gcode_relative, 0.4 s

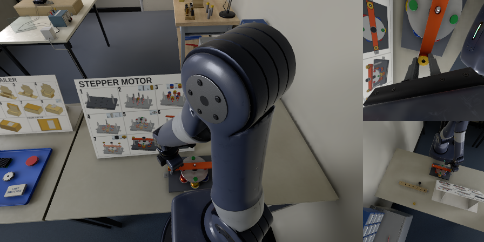R 276 175 113, -1 -1 -100, -85 -52 1, 25. Base. Head -3 53. Camera 14 149 758, 60 -4 -80, -6 -100 0

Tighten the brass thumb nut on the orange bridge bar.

G91 G1 X-0.1 Y0.4 Z0.7 A-0.1 B0.0 C-20.5 S11.5
